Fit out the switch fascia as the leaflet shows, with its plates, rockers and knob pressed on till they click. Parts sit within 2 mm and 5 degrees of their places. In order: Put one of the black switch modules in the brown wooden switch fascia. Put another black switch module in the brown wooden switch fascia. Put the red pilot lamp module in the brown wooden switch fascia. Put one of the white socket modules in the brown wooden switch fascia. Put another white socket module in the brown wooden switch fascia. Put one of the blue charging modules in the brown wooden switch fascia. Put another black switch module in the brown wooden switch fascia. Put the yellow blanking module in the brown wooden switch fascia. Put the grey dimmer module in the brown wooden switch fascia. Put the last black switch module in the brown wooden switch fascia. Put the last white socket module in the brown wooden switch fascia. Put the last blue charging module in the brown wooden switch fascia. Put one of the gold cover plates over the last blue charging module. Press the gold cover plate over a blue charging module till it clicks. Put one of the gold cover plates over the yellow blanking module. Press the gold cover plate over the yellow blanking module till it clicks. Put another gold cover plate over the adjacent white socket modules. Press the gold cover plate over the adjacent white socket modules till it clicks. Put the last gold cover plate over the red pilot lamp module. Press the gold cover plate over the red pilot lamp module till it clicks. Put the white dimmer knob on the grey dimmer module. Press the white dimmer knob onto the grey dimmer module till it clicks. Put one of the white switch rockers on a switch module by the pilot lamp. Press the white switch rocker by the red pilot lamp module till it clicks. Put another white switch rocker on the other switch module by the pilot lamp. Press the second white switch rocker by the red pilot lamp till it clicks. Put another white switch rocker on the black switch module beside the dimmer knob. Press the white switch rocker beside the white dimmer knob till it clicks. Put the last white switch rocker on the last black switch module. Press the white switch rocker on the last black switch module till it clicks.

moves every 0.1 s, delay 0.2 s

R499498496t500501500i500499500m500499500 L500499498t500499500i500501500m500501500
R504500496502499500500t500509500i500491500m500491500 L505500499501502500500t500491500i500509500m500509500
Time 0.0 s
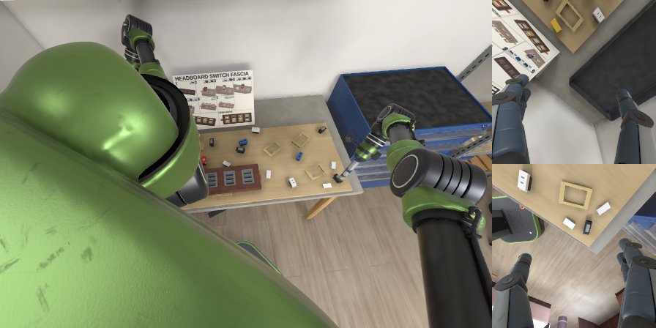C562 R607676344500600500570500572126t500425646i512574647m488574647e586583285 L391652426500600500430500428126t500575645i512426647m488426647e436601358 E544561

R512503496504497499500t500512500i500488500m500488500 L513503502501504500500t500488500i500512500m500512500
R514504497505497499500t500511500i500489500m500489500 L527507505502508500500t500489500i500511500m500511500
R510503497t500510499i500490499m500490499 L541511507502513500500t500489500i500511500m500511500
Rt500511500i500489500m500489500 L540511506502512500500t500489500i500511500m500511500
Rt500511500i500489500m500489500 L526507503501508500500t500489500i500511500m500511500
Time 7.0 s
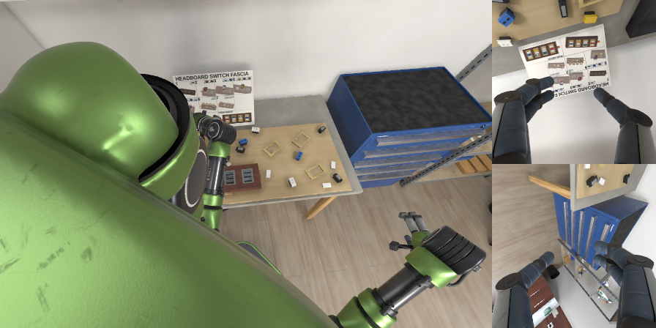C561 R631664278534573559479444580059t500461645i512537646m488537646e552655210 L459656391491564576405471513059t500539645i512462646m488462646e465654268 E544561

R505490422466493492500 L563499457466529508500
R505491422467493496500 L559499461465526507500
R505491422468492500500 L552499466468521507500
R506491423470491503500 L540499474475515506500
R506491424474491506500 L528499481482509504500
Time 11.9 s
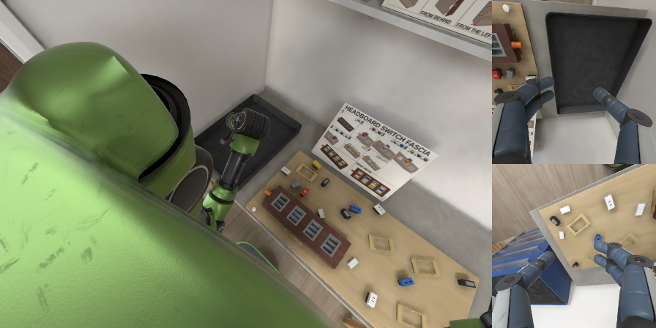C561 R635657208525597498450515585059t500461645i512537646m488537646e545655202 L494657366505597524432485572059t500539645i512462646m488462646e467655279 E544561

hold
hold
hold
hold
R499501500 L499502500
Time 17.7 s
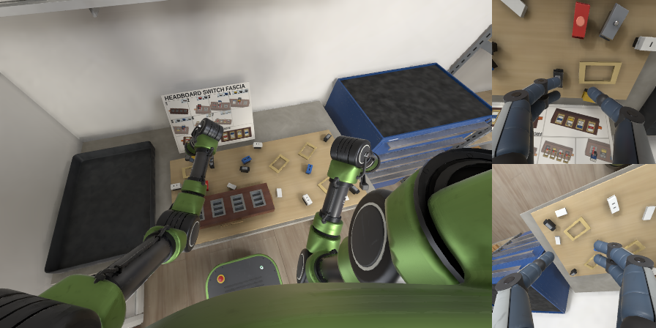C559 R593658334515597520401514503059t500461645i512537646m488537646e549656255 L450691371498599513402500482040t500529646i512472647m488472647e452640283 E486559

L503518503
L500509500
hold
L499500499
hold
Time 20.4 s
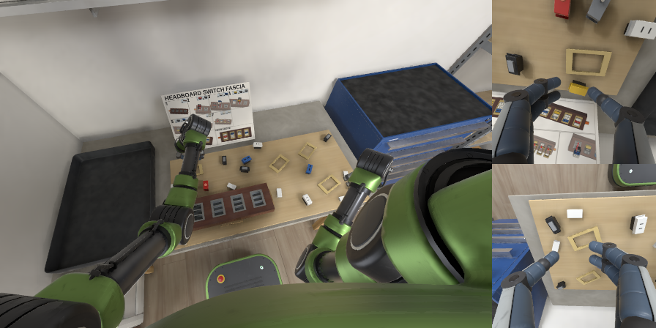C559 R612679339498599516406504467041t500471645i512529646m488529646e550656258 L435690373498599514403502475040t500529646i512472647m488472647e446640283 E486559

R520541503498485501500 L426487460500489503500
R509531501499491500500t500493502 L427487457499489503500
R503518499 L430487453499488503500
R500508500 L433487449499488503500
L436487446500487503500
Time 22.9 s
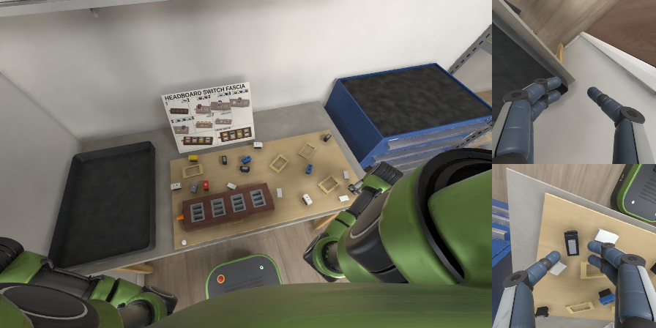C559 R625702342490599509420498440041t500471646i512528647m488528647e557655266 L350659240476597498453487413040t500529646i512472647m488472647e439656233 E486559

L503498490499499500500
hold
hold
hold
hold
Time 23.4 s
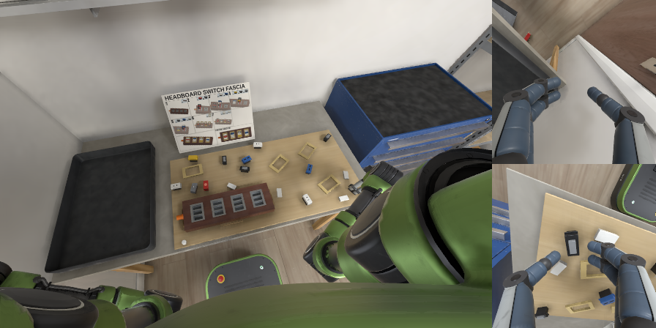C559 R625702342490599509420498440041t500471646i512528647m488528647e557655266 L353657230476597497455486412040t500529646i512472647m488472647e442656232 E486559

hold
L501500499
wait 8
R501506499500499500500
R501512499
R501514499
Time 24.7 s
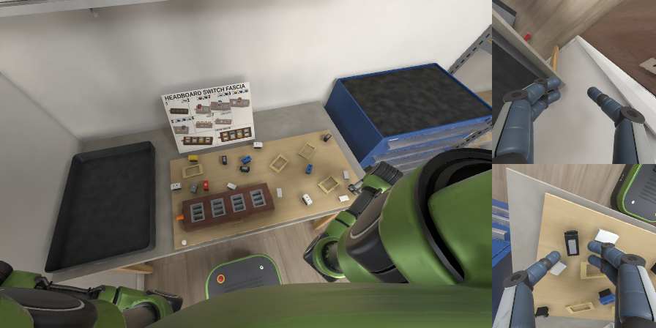C559 R625702342490599509420498440041t500471646i512528647m488528647e557655265 L353657230476597496455485412040t500529646i512472647m488472647e443656232 E486559

R501512499
R500510499
R500509499
hold
R500503499
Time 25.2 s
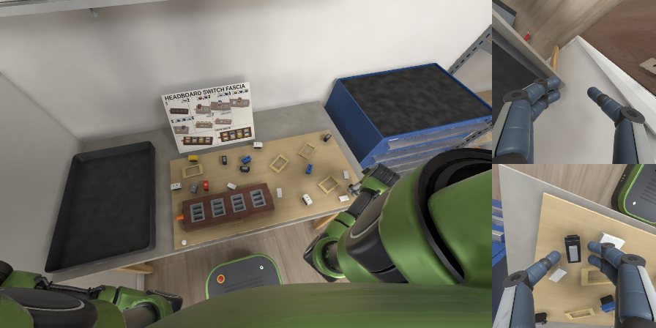C559 R626707342490599509421497439041t500471646i512528647m488528647e557655265 L353657230476597496455485412040t500529646i512472647m488472647e442656232 E486559

hold
hold
hold
Rt500509500i500492500m500492500
Rt500504499i500497499m500497499
Rt500514496i500490498m500490498
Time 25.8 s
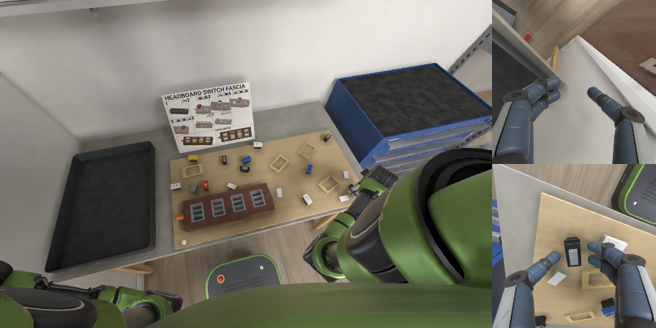C559 R626709342490599509421497439040t500471646i512528647m488528647e557655265 L353657230476597496455485412040t500529646i512472647m488472647e443656232 E486559

Rt500505500i500495500m500495500
Ri500497501m500497501
Rt500500502i500497501m500498501
Rt500508497i500494498m500494498
Rt500519492i500485495m500485495
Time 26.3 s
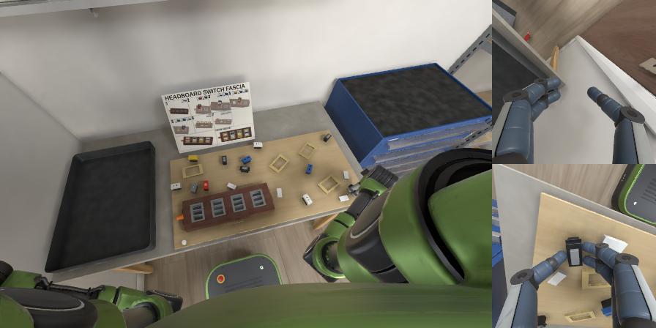C559 R626709342490599509421497439022t500481645i512520646m488520646e557655265 L353657230476597496455485412040t500529646i512472647m488472647e443656232 E486559

Rt500522490i500483494m500483494
Rt500516493i500486495m500485495
R500495499t500513495i500487496m500487496
R500487499t500511495i500489496m500489496
R499474500500499500500t500510497i500490497m500490497
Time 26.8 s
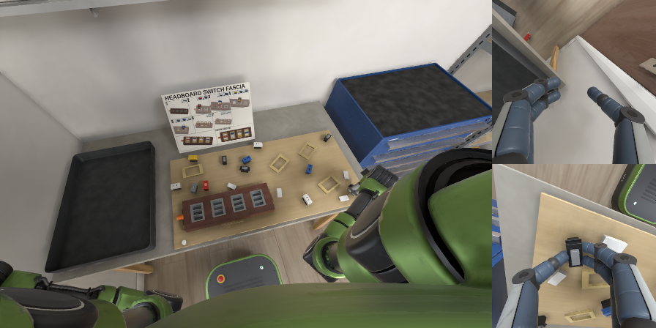C559 R626709342490599509421497439017t500484644i512518646m488518646e557655265 L353657230476597496455485412040t500529646i512472647m488472647e443656232 E486559

R497460502500497500500t500509497i500491497m500491497
R489456508500496500500t500508497
R477462517499494500500i500492497m500492497
R462474527499493500500t500508498i500493498m500493498
R448486535499491500500t500507498
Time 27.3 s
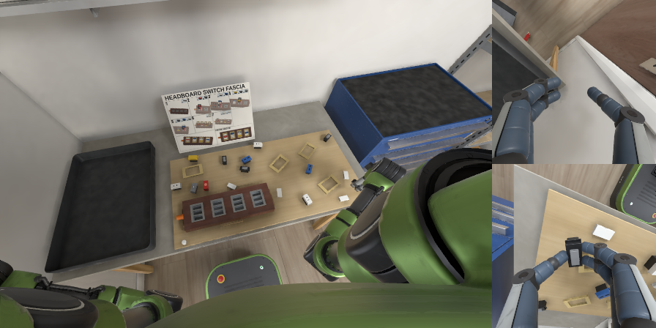C559 R623696344490599508423498437018t500483644i512518646m488518646e557655266 L353657231476597496455485412040t500529646i512472647m488472647e442656232 E486559

R436494539499490500500
R429498539499489499500i500494498m500494498
R424499536499488499500
R421500531499487499500t500506498
R420500526500487500500i500495499m500495499
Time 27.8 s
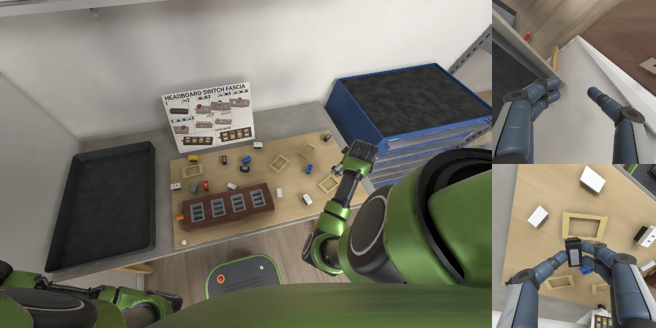C559 R600691359491599505432497427018t500483645i512518646m488518646e555655269 L353657230476597496455485412040t500529646i512472647m488472647e443656232 E486559

R418499521500486500500
R417499515500486499500
R416499510499485499500t500505498i500495498m500495498 L500500499
R416499504499485499500
R416499500499485499500t500504499i500496499
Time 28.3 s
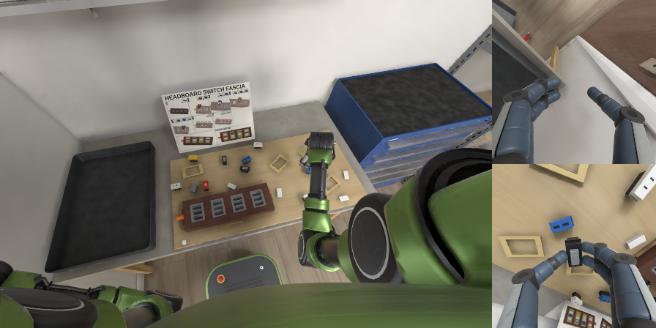C559 R565691370492600502448498415018t500483645i512518646m488518646e551655270 L353657230476597496455485412040t500529646i512472647m488472647e443656232 E486559

R416500494499485499500t500505499i500496499
R416500489499484499500t500507498i500495498m500495498
R417500483500484500500
R418499479500484499500
R420499473500485499500m500495499
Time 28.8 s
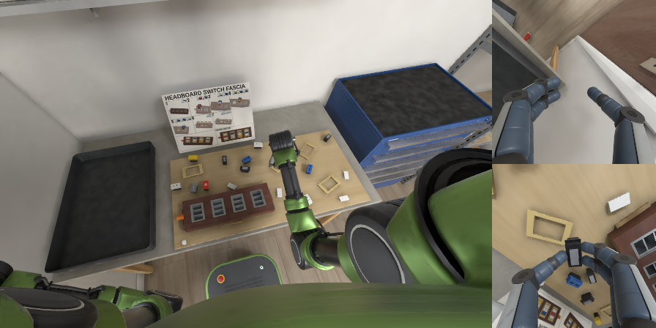C559 R529691369495600499468497405018t500482645i512518646m488518646e547655271 L353657230476597496455485412040t500529646i512472647m488472647e443656232 E486559

R422499469499485499500
R424499463499485499500
R426499459499486499500
R429500454500486499500
R432500449500486499500
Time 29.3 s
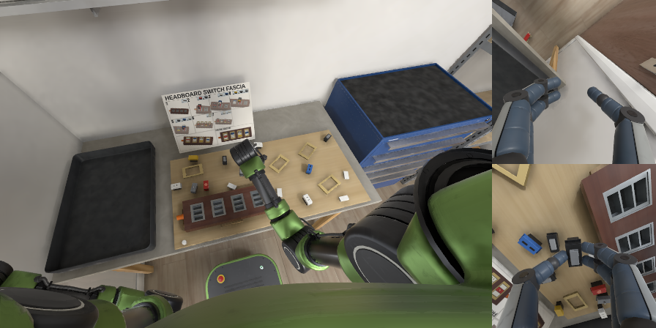C559 R495691357498600498490498400018t500483645i512518646m488518646e542655271 L353657230476597496455485412040t500529646i512472647m488472647e443656232 E486559

R436500445500487500500t500506498i500495499
R440499441499488500500
R444499438499488500500
R447499435499489499500
R454501436500490499500
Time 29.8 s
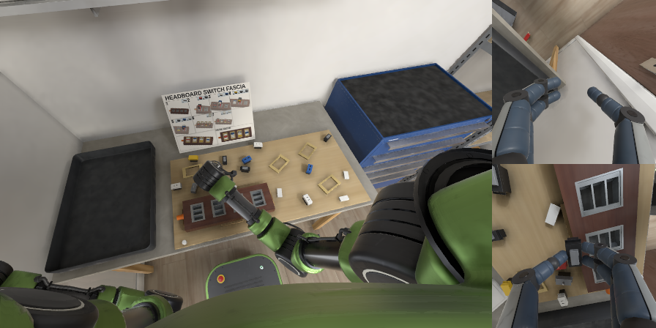C559 R467691335501600498509498400018t500483645i512518646m488518646e537654268 L353657230476597496455485412040t500529646i512472647m488472647e443656232 E486559

R462503441500492499500t500505499i500496499m500495499
R473508454499494500500m500496499
R484514470499496500500
R493515485t500504499
R498510494t500503499i500497499m500497499
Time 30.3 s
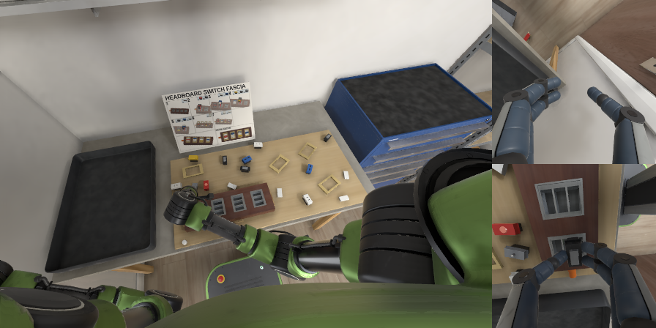C559 R450693311503600498522498402019t500482645i512518646m488518646e532654265 L353657231476597496455485412040t500529646i512472647m488472647e443656232 E486559

Rt500502499i500498499m500498499
Rt500501500i500499500
R501499499500500501500m500499500
Rt500503499i500498500m500498500
hold
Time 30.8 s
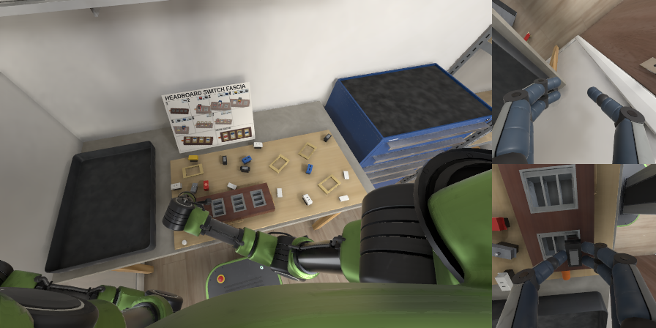C559 R448696309503600498523497403020t500481646i512519646m488518646e531654265 L353657231476597496455485412040t500529646i512472647m488472647e443656232 E486559

Ri500497499m500497499
Ri500498499
Rt500502499m500498499
R502499500t500502500
hold
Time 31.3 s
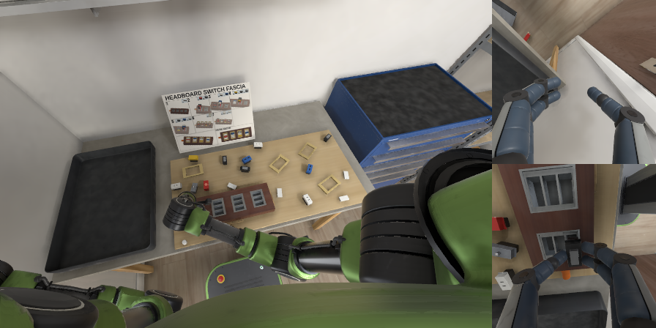C559 R448696309502600498523497403019t500482645i512518647m488518646e531654264 L353657231476597496455485412040t500529646i512472647m488472647e443656232 E486559

Rt500504499i500496499m500496499
Ri500497499
Rt500503499m500497500
Ri500498500m500498500
Rt500502499i500499500
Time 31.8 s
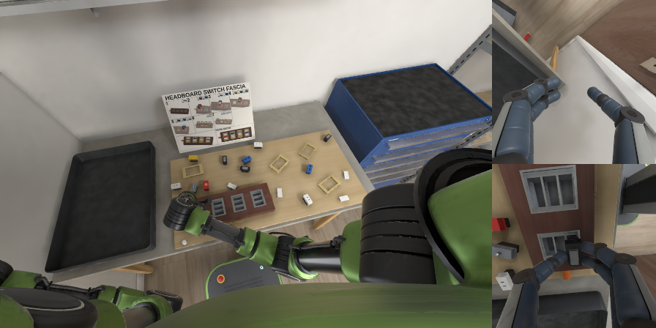C559 R448696309502600498523497403019t500482646i512518646m488518646e532654264 L353657231476597496455485412040t500529646i512472647m488472647e443656232 E486559

Rm500498499
Rt500501500
Rm500499500
Rm500499500
R501500499
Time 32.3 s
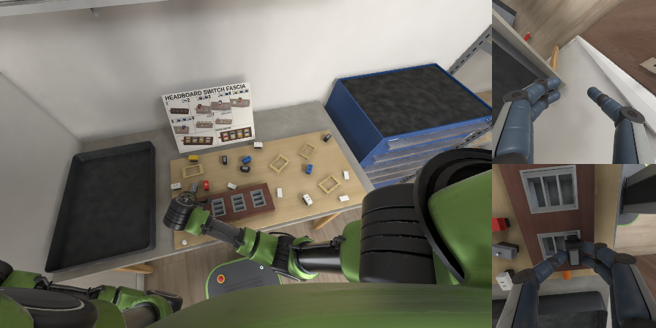C559 R448696309502600498523497403020t500481646i512519647m488518647e532654264 L353657231476597496455485412040t500529646i512472647m488472647e443656232 E486559

R501504500501500499500
R501508501
R501510501501500499500i500499500
R500510500
R499507499
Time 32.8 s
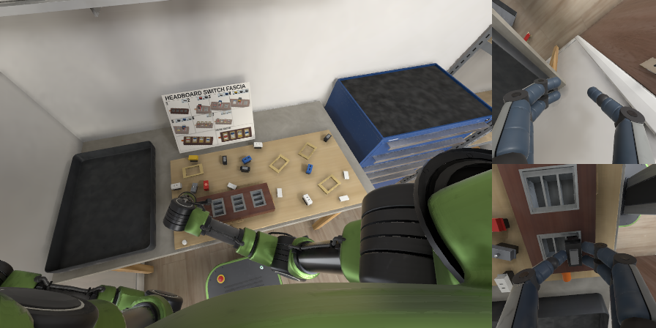C559 R448698309503600498523498403020t500481646i512519647m488519647e531654265 L353657231476597496455485412040t500529646i512472647m488472647e443656232 E486559

R498504499
R499502499500500504500
R502502499499500507500
R505504500498500511500
R506505500497500512500
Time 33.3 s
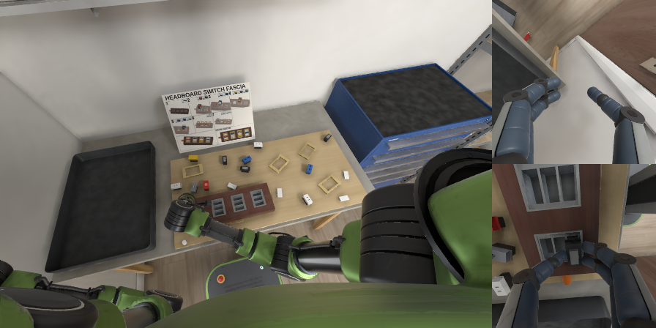C559 R448700309502600499523498403020t500481646i512519647m488519647e531654265 L353657231476597496455486412040t500529646i512472647m488472647e443656232 E486559

R505505501497500509500
hold
R502501500500500502500
hold
hold
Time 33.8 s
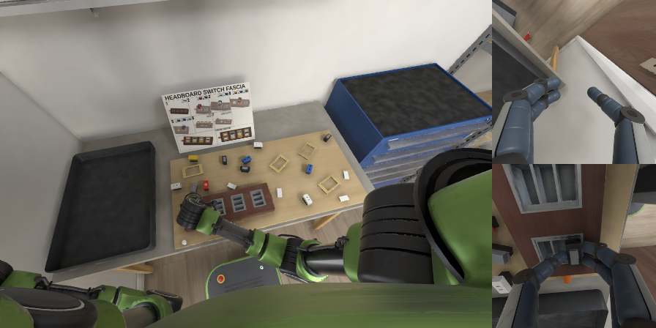C559 R448702310490599495523498403020t500481646i512519647m488519647e538655263 L353657231476597496455485412040t500529646i512472647m488472647e443656232 E486559

hold
hold
Rt500501500i500499500m500499500
Rt500499500i500501500m500501500
Rt500498500i500502500m500502500
Rt500496500i500504500m500504500
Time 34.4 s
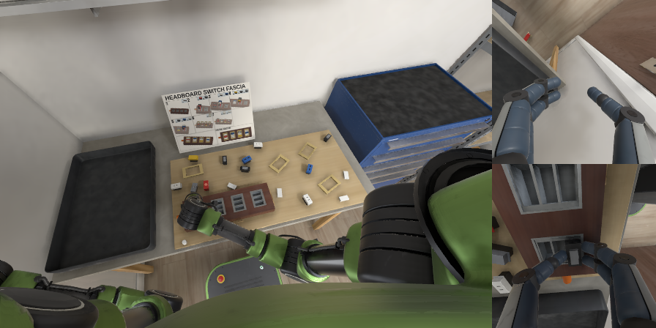C559 R449702310489599496523498403021t500481646i512519647m488519647e539655263 L353657231476597496455485412040t500529646i512472647m488472647e443656232 E486559

Rt500495500i500505500m500505500
Rt500490500i500508500m500508500
hold
Rt500495499
hold
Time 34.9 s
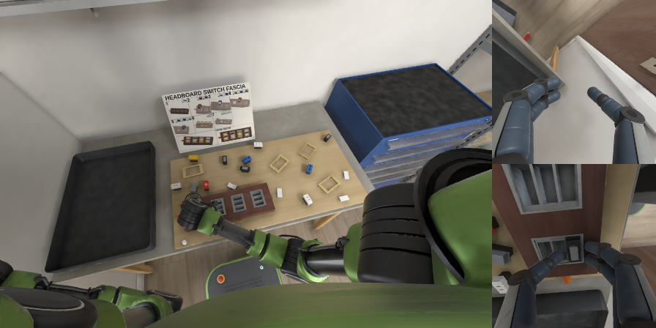C559 R449702310489599496523498403035t500473646i512526647m488526647e539655263 L353657231476597496455485412040t500529646i512472647m488472647e443656232 E486559

R501499499
R501492500
R502484502
R505478511500505500500
R509477523500512500500
R514482540500522500500
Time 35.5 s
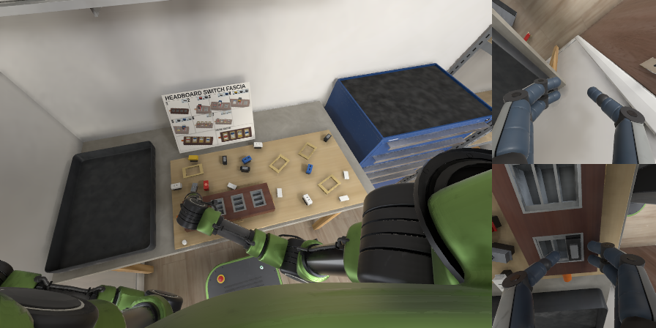C559 R449700310489599496523498403041t500470645i512529647m488528647e538655263 L353657231476597496455485412040t500529646i512472647m488472647e443656232 E486559

R518489555500531501500
R522495566500540501500
R524498572500547500500
R525499573500551500500
R524499573500553500500
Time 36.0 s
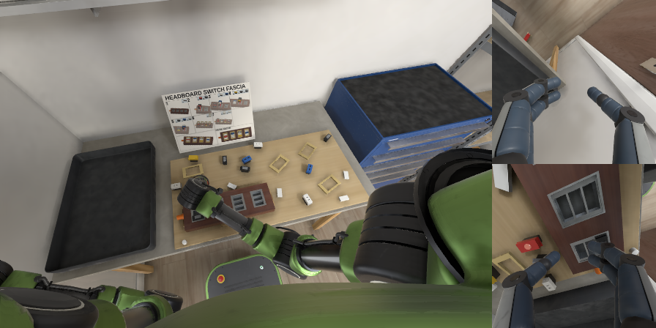C559 R454694327487599499490498401041t500470645i512529647m488528647e533654268 L353657231476597496455486412040t500529646i512472647m488472647e443656232 E486559

R524499573501554500500
R524498573501554499500
R524499572501551499500
R524500570501546499500
R521506559501537500500
